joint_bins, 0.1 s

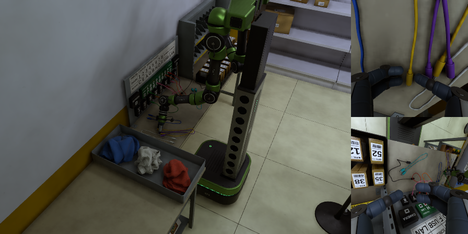R joints 39 -17 142 -1 -108 -137, 300 -323 313, 10 46 -88, -24 87 43, 22, tips 0 -20 129, 12 19 131, -12 19 131. L joints 10 -7 79 -40 -78 -60, 389 344 0, 17 5 -98, -43 90 -3, 19, tips 0 17 128, 12 -19 130, -12 -19 131. Torso joints 760. Base. Camera -432 1627 1490, 35 -66 -67, -88 -48 1

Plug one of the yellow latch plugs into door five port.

128 128 128 128 128 128 46 128 128 128 128 128 128 128 128 128 128 128 128 128 128 128 26 128 128 128 128 128 128 128 128 128 128 128 128 128
